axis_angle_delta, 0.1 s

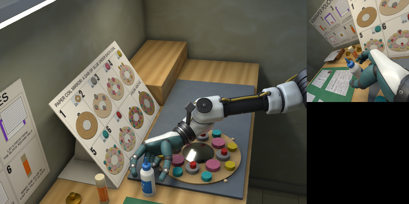R 529 -258 65, 39 82 -41, 90 -43 0, 61, tips 15 9 124, 24 84 125, 6 85 125, -10 40 66, -22 39 59. Base. Camera 553 383 684, -7 -85 -53, -99 12 -7

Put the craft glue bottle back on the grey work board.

position: 0.0 0.0 0.0; gripper: 5.3; thumb: 0.0 0.4 0.0; index: 0.0 -0.5 0.0; middle: 0.0 -0.5 0.0; ring: 0.0 0.0 0.0; little: 0.0 0.0 0.0
base: 0.0 0.0 0.0
